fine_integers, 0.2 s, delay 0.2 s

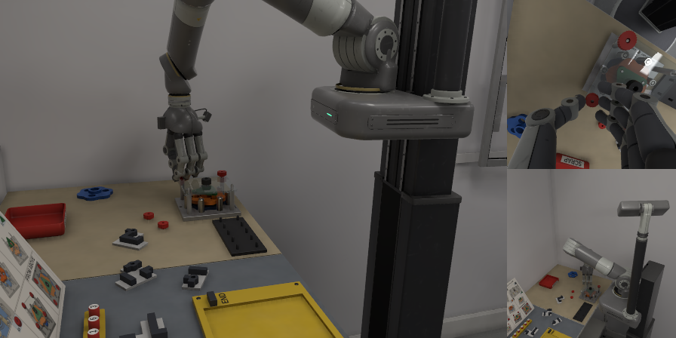R 480 -196 97, 0 0 -100, -53 85 0, 22, tips 0 -22 176, 30 19 178, 0 23 179, -30 19 178. Base. Camera 500 1081 467, -16 -95 -28, -99 16 2
48022,-19559,9718,8622,-30209,-70,2165,0,-2245,17616,3034,1891,17790,0,2250,17915,-3034,1882,17787,0,0,0

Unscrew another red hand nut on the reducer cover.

48132,-19526,9641,18485,-25411,46,522,0,-1405,17103,3034,1613,17600,0,1481,17590,-3034,1605,17598,23,-4,-1
